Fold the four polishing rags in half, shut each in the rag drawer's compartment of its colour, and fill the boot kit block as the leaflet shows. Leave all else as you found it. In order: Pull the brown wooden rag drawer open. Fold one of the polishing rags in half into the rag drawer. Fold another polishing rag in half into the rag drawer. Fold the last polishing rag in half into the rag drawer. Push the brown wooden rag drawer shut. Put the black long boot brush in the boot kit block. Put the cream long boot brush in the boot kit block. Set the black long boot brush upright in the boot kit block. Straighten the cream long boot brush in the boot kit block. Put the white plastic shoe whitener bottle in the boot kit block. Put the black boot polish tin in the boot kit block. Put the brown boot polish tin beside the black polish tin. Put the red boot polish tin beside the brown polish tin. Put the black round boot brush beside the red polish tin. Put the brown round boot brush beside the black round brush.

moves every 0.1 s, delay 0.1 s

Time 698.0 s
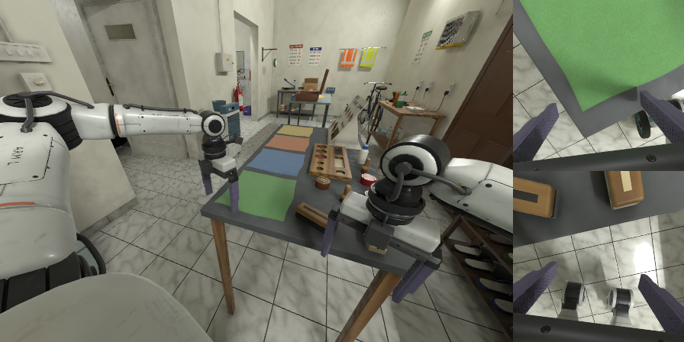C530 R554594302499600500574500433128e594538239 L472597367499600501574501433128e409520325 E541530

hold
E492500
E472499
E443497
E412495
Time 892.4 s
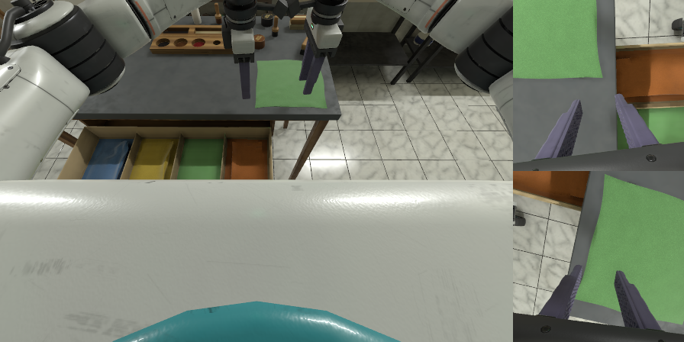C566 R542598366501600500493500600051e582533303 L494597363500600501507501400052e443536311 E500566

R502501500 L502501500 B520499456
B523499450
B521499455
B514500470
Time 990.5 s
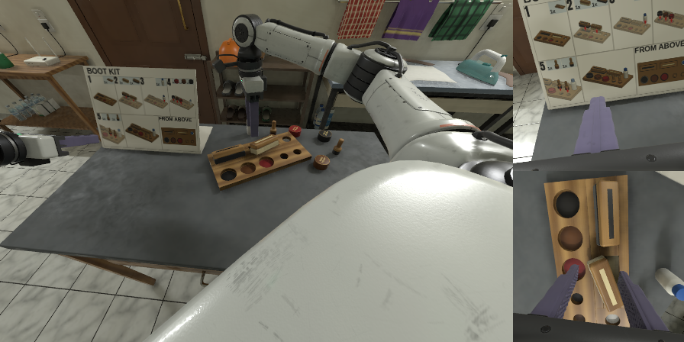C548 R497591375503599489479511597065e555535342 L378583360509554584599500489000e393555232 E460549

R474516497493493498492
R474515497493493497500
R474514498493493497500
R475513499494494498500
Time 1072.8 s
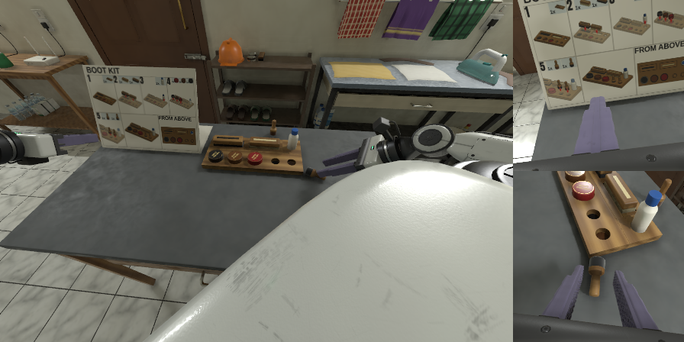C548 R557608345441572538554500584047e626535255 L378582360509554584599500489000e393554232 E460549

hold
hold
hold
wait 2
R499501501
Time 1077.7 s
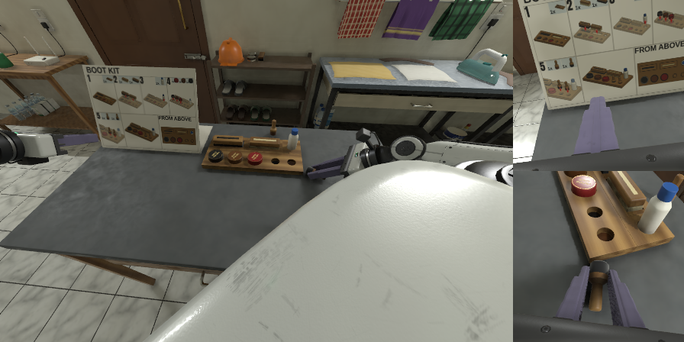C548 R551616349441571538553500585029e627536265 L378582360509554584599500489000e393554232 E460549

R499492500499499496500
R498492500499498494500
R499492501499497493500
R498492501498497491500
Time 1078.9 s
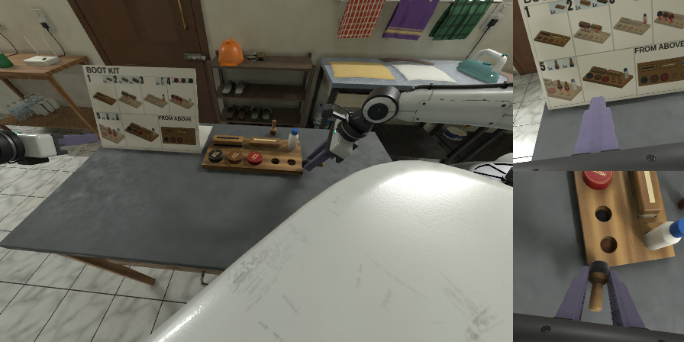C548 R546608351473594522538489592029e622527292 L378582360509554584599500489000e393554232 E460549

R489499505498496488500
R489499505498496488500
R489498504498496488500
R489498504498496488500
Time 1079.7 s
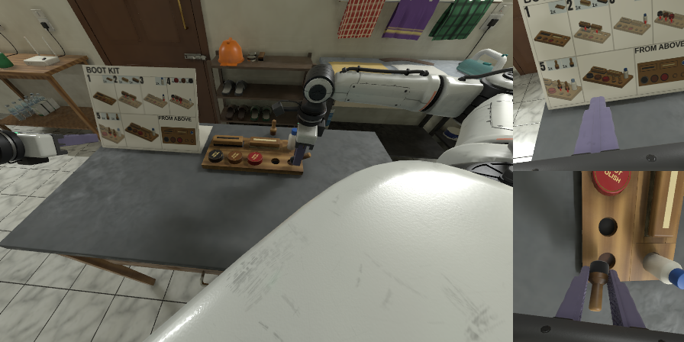C548 R537606355507599512521487597029e602538321 L378582360509554584599500489000e393554232 E460549

R490500504498496488500
R490500503498496488500
R491500503498496488500
R491500504497496488500
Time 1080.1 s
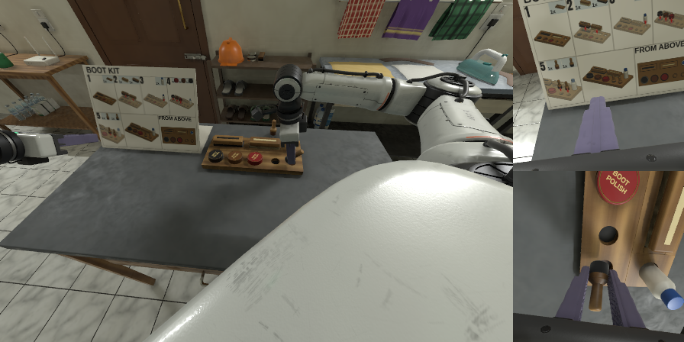C548 R532606357524597509513487598029e588544331 L378582360509554584599500489000e393554232 E460549

R491500504497496487500e466504516
R491500504498496487500e466500514
R490500504498495488500e467497512
R491501503498495489500e468496510
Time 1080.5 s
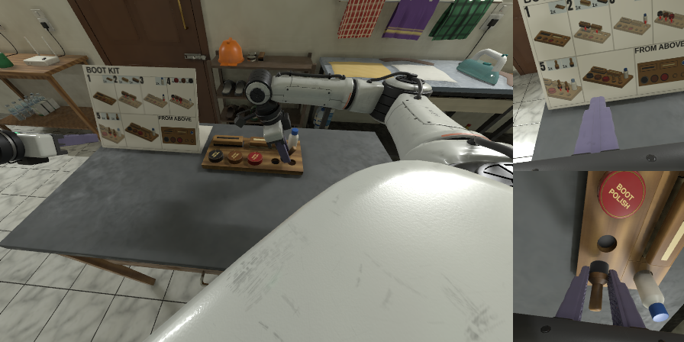C548 R528606359542591507504491599029e573544338 L378582360509554584599500489000e393554232 E460549

R491500503498496489500e469492508
R491500503498496488500e467487507
R492502503498496488500e465486506
R493503503498496489500e467489504
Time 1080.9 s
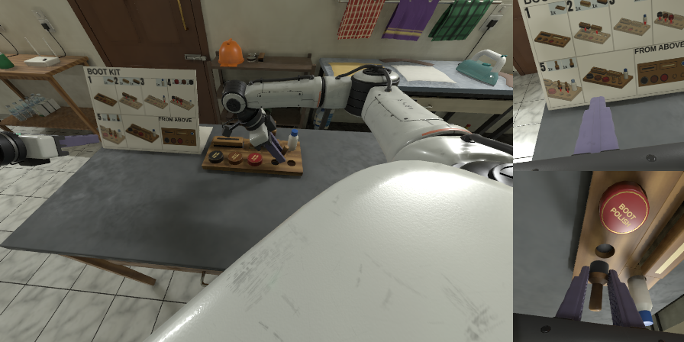C548 R525607361558582506497494600029e558540342 L378583360509554584599500489000e393555232 E460549

R493502503498496490500e470492502
R494502503498496490500e473494500
R496502502498497492500e477496500
R497502501499498494500e482497499
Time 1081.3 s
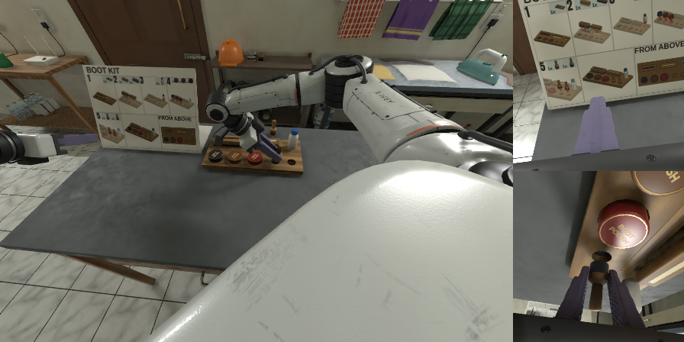C548 R522607362569572507491499600029e546537342 L378582360509554584599500489000e393554232 E460549

R498501501500499496500e488497499
R498500500499499498500e491496500
R499501500
hold
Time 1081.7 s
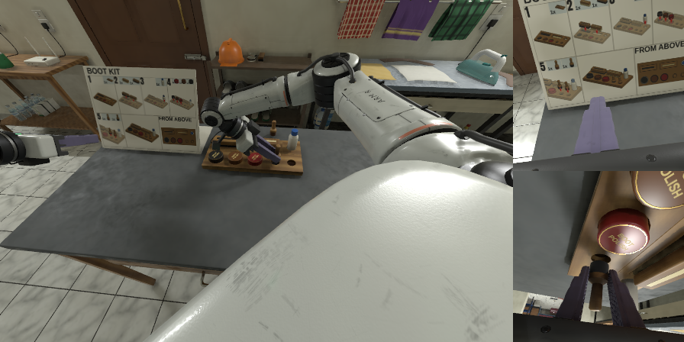C548 R522608362571570507489501599029e542536342 L378583360509554584599500489000e393555232 E460549

hold
hold
hold
R500502500500500499500e497497500
R500503500e495496499 Le499499500
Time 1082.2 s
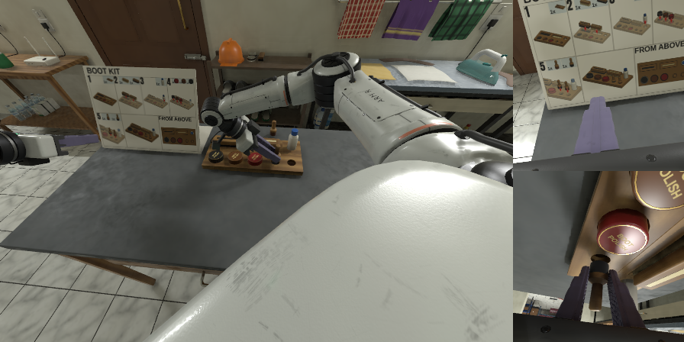C548 R522609362572569507490501599029e542536342 L378583360509554584599500489000e393555232 E460549

R499503500e496495499
R499503500e497496500
R499502500e497496500 Le501500500
R500504500e497495499
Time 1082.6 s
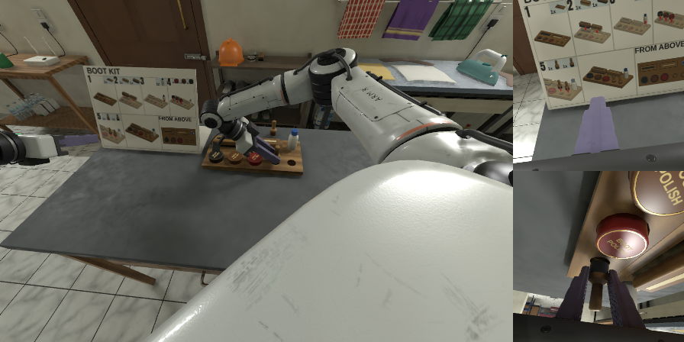C548 R521611362572569507490501599029e540534342 L378583360509553584599500489000e393555232 E460549

R500504500e498496499
R500502500
R500503499
R500503500
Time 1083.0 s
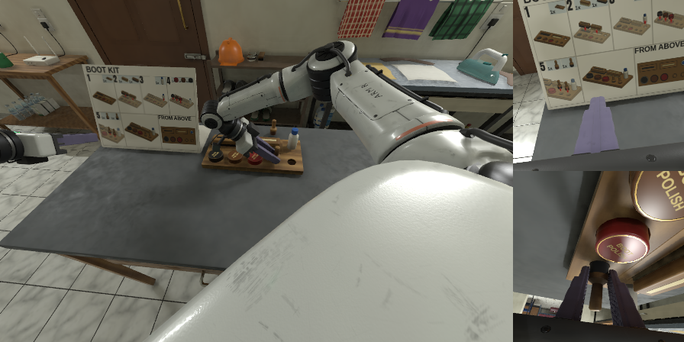C548 R521611362572569507490501599029e539532341 L378582360509554584599500489000e393554232 E460549

R500503500
R500502500
R500501500
hold
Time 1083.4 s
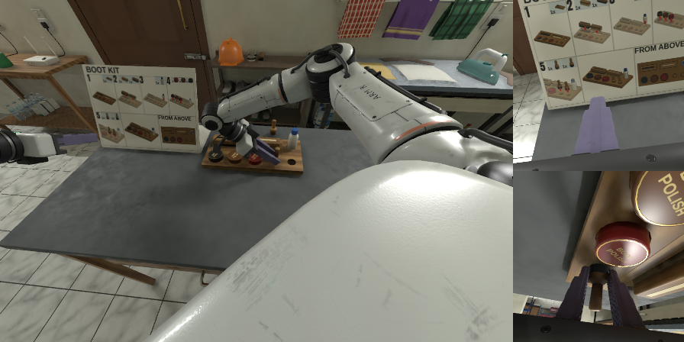C548 R522612362572569507489501599029e539533341 L378582360509554584599500489000e393554232 E460549

hold
R500500500500500500515
hold
hold
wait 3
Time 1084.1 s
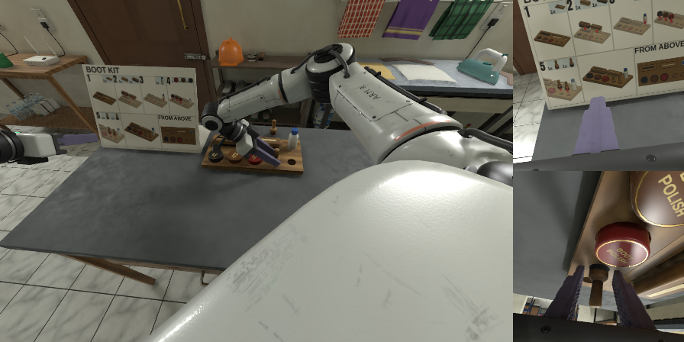C548 R522612362572569507490501599044e539533341 L378582360509554584599500489000e393554232 E460549

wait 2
R499497500
R498494500
R497490500
R496487500500501501500
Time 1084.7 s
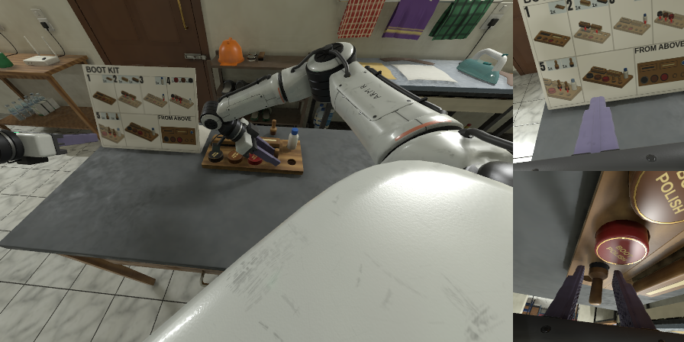C548 R521610362572569507490501599044e539532341 L378582360509554584599500489000e393554232 E460549

R495484500501502502500e498486499
R495481502502503502500e497480498
R494479503502505503500e500483498
R494479504502507505504e505488499
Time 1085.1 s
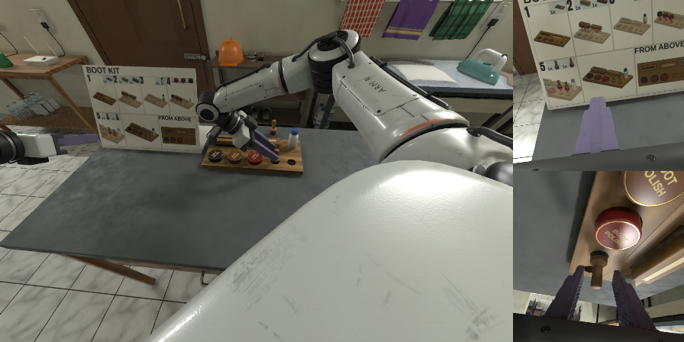C548 R519603363570571506493498600044e538526341 L378583360509554584599500489000e393555232 E460549

R495480506503508506500e508491500
R497482507504510507500e510490500
R498486509504511508500
R498489511504511508500
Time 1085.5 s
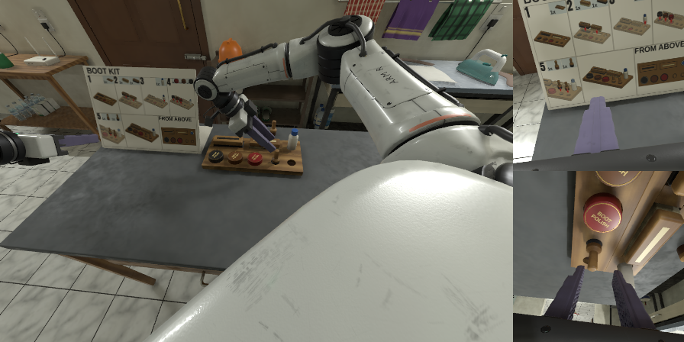C548 R517595365563578501507493599048e543522341 L378583360509554584599500489000e393555232 E460549

R499492512504511508500
R500493514504511509500
R501496516504511509500
R502499517505512508503
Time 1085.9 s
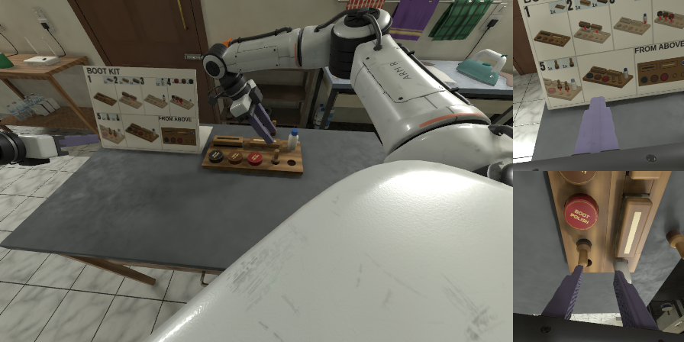C548 R517591371552585496525489596048e548521341 L378583360509554584599500489000e393555232 E460549

R502501518505511508500
R503501519504511508500
R503501520504511508500
R502501520505511509497
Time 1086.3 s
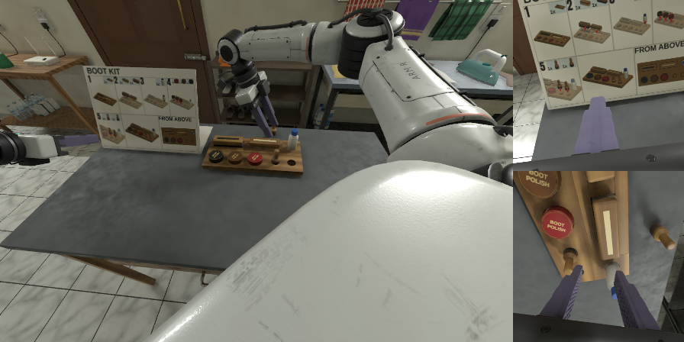C548 R518591379540591493544487589051e552522341 L378583360509554584599500489000e393555232 E460549

R502501520505511509500
R503501519505511508500
R503502519505511508500
R503503520505511509500
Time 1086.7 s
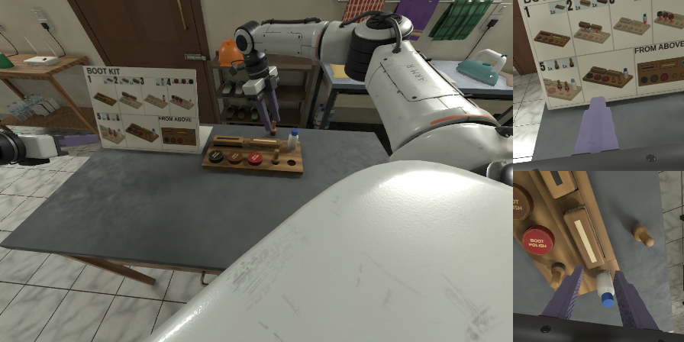C548 R519592388527596495560487579048e556523341 L378583360509554584599500489000e393555232 E460549

R504503521504512509500
R504504521504512508500
R504504520505511508500
R503504520505511508505e509501498
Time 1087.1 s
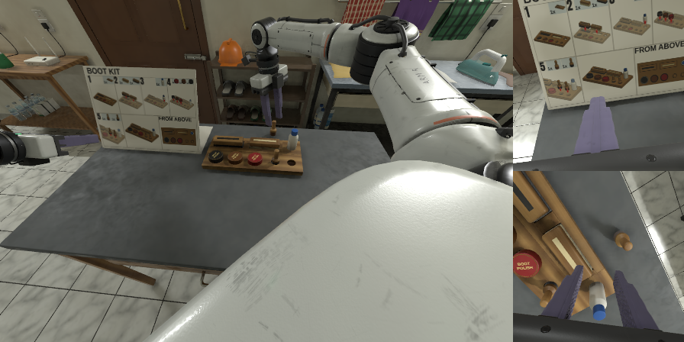C548 R521594397514599497574491566048e560525341 L378583360509554584599500489000e393555232 E460549

R503505520505510508500e507501499
R503507519504510508500
R503511516503509507500
R502515514503507505496
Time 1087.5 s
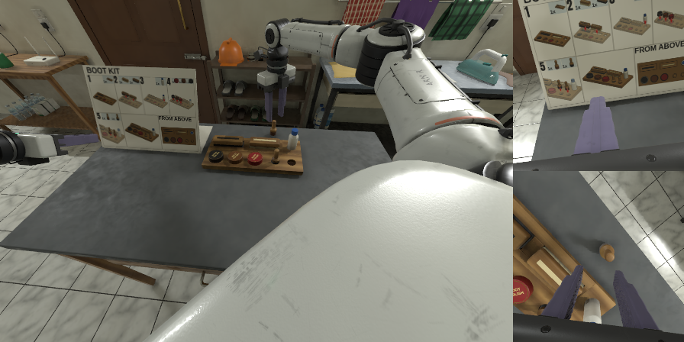C548 R522596405502600503585497553053e562526340 L378583360509554584599500489000e393554232 E460549

R501520511503505504500
R501523509502503503500
R500525505501502502500
R498525503
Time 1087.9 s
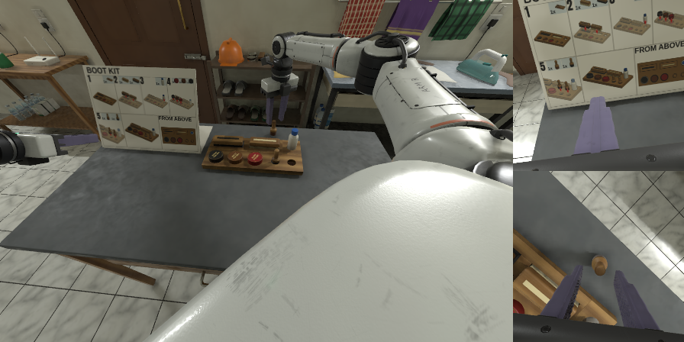C548 R523605410497600506588500547049e562531341 L378583360509554584599500489000e393554232 E460549

R499521502
R499517501
R499512501
R500508501
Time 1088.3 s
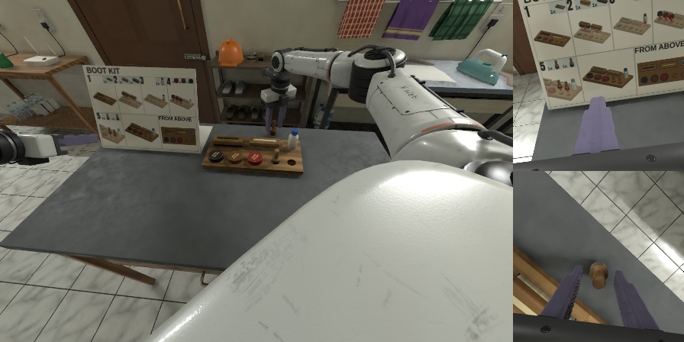C548 R522614410496600506588500547049e561535341 L378583360509554584599500489000e393554232 E460549

hold
hold
hold
R500501500500500500496
R500502500
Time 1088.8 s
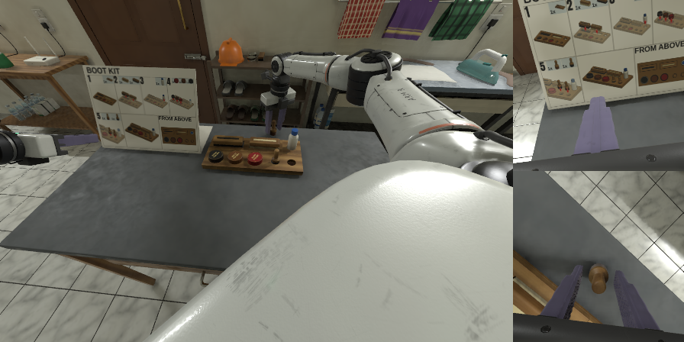C548 R522615411496600506588500547049e561536341 L378583360509554584599500489000e393554232 E460549

hold
hold
R500500499500500500496
hold
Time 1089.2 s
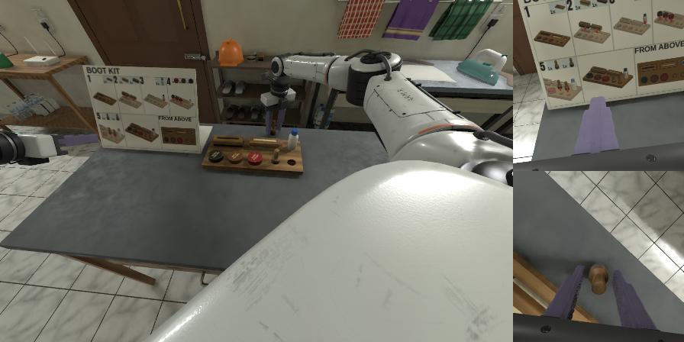C548 R522616410496600506588500547041e561536341 L378583360509554584599500489000e393554232 E460549

R500500500500500500496
hold
R500500500500500500496
hold
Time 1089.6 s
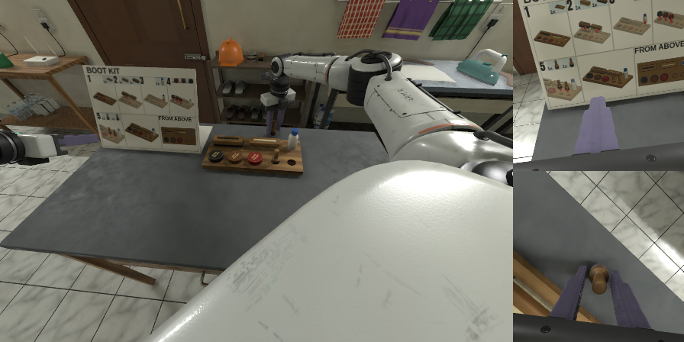C548 R522616410496600506588501547033e561536341 L378583360509554584599500489000e393554232 E460549

R500500500500500500496
hold
R500500500500500500496
hold
R500500500500500500496
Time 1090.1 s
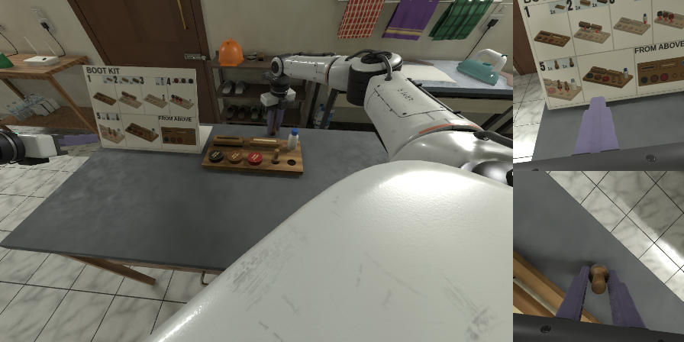C548 R522616410496600506588500547029e561536341 L378583360509554584599500489000e393554232 E460549

hold
R500500500500500500505
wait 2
R500498500
R500495500
R501490499
R501486498
R500481498e503487499
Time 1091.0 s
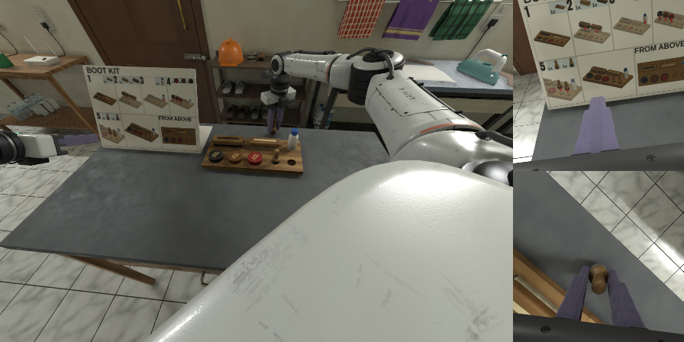C548 R523613410496600506588500547029e562534341 L378583360509554584599500489000e393554232 E460549

R500478497e503487499
R500477494e508489498
R500477491
R500479487
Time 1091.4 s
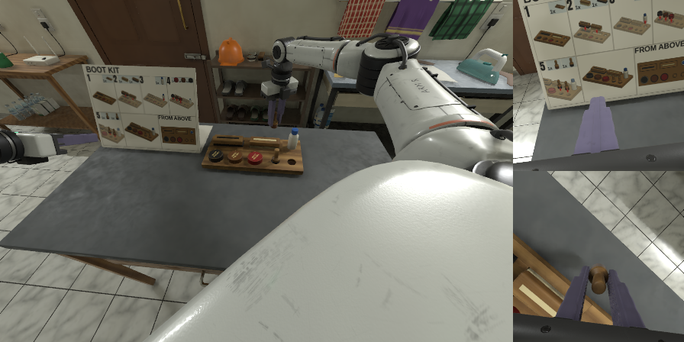C548 R522603408496600507588500547029e566529340 L378583360509554584599500489000e393554232 E460549

R500483484
R501487480
R500489476
R499491473
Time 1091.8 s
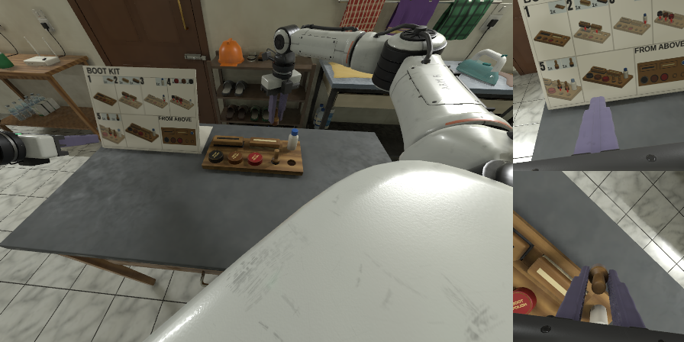C548 R522596400496600507588500547029e574526337 L378583360509554584599500489000e393555232 E460549

R499492472
R502494472
R504495473
R506496473
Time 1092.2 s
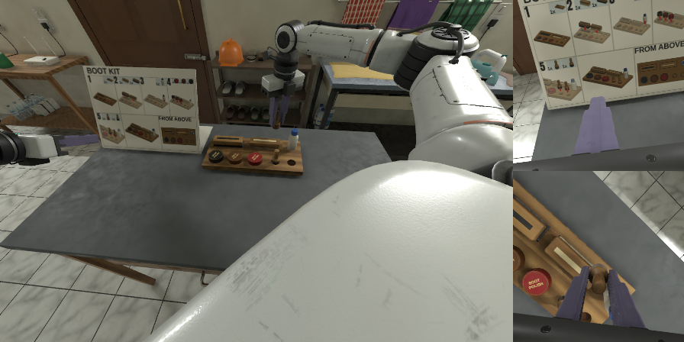C548 R522593388496600507588500547029e583526334 L378583360509554584599500489000e393555232 E460549

R508497474
R510499475
R512501475
R513501475
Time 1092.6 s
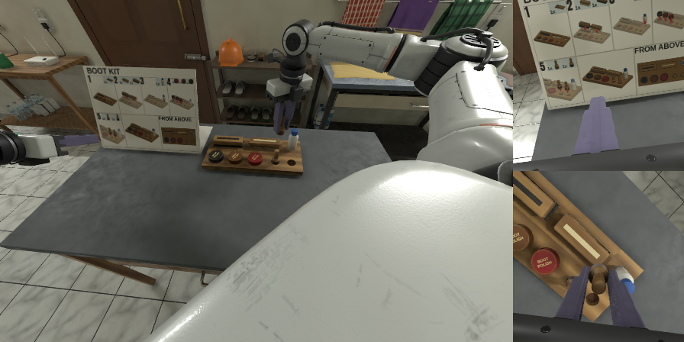C548 R526592377496600507588500547029e592529329 L378583360509554584599500489000e393555232 E460549

R513502475
R513506477
R512510480
R509514484
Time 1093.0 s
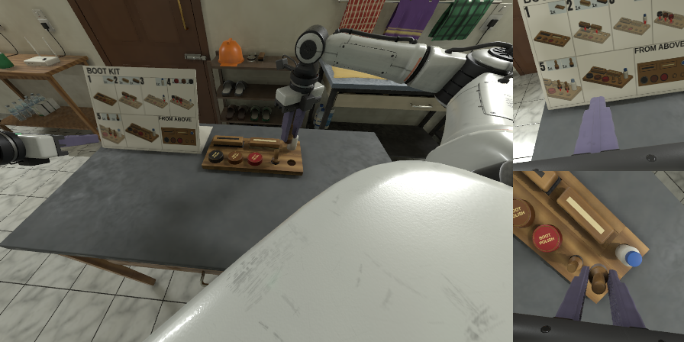C548 R532594366496600507589500547029e600532323 L378583360509554584599500489000e393555232 E460549

R507517487
R506520490
R504520494
R503518497
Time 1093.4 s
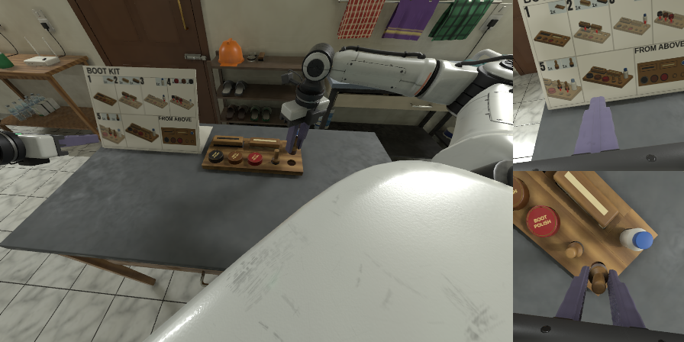C548 R534602361496600506588500547029e603534321 L378583360509554584599500489000e393555232 E460549

R501514498
R500510499
R500507500
R500504500
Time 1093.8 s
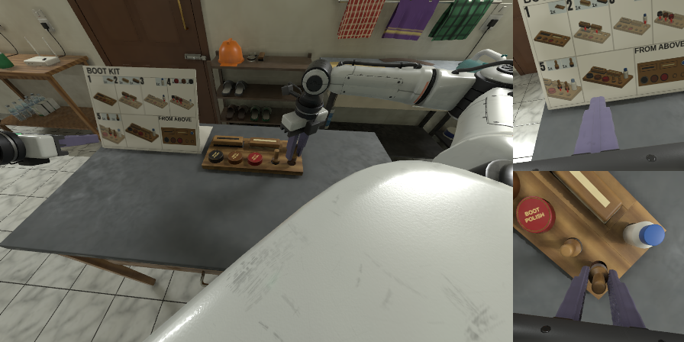C548 R535608360496600506588500547029e603535320 L378583360509554584599500489000e393554232 E460549

hold
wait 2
R500501500
R500502499
R501503499
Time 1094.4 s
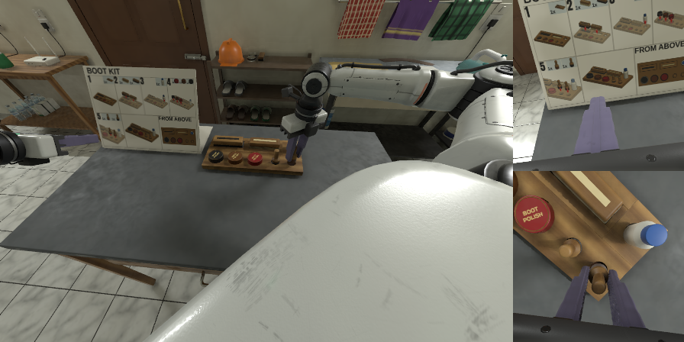C548 R535609360496600506588500547029e603535320 L378583360509554584599500489000e393555232 E460549

R501504500
R500504500
R499504500
R499503500
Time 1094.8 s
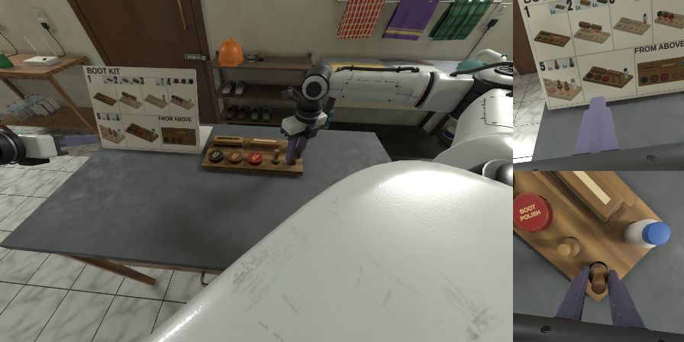C548 R535610360496600506588500547029e603535320 L378583360509554584599500489000e393555232 E460549

R500503500
R500504500
R500504500
R500504500
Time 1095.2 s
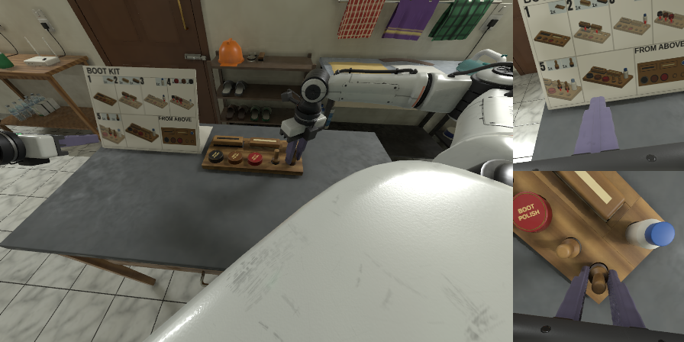C548 R535612360496600506588500547029e603536320 L378583360509554584599500489000e393555232 E460549

R500504500
R500503500
R500503500
R501504500
